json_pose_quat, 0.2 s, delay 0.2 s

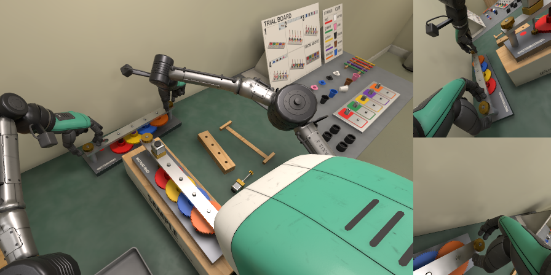R 735 -125 93, 0 0 -100, 70 -72 0, 39, tips 15 20 124, 24 74 125, 6 73 125, -10 41 60, -22 40 54. L 702 163 92, 0 0 -100, -24 97 0, 39, tips 15 -20 124, 24 -73 125, 6 -75 125, -10 -40 61, -22 -40 54. Base. Camera 201 189 621, 48 -46 -75, -62 -78 8
{"right": {"position": [0.735, -0.125, 0.093], "rotation": [0.002, 0.926, 0.377, -0.001], "gripper": 0.039, "thumb": [0.015, 0.020, 0.124], "index": [0.024, 0.074, 0.125], "middle": [0.006, 0.073, 0.125], "ring": [-0.010, 0.041, 0.060], "little": [-0.022, 0.040, 0.054]}, "left": {"position": [0.702, 0.163, 0.092], "rotation": [0.002, 0.122, -0.993, 0.002], "gripper": 0.039, "thumb": [0.015, -0.020, 0.124], "index": [0.024, -0.073, 0.125], "middle": [0.006, -0.075, 0.125], "ring": [-0.010, -0.040, 0.061], "little": [-0.022, -0.040, 0.054]}, "base": [0.000, 0.000, 0.000]}

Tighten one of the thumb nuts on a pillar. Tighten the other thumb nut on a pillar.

{"right": {"rotation": [0.002, 0.880, 0.474, -0.001], "gripper": 0.038, "index": [0.024, 0.073, 0.125], "ring": [-0.010, 0.041, 0.064], "little": [-0.021, 0.039, 0.058]}, "left": {"position": [0.703, 0.164, 0.092], "rotation": [0.002, 0.239, -0.971, -0.002], "middle": [0.006, -0.074, 0.126], "ring": [-0.010, -0.041, 0.065], "little": [-0.022, -0.040, 0.058]}}
